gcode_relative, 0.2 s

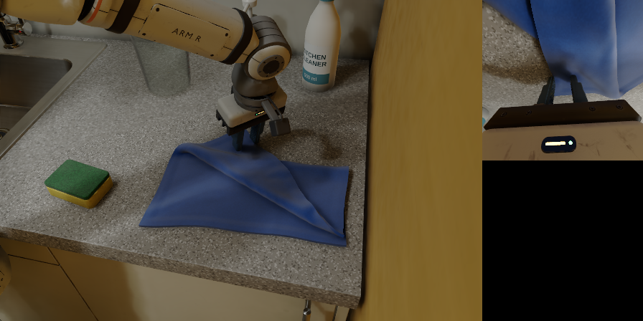R 499 493 927, -18 18 -97, -72 -70 0, 28. Camera 648 -57 1429, -20 69 -70, 97 24 -5

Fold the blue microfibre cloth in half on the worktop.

G91 G1 X-2.7 Y-2.8 Z0.0 A0.1 B-0.1 C0.0 S22.2
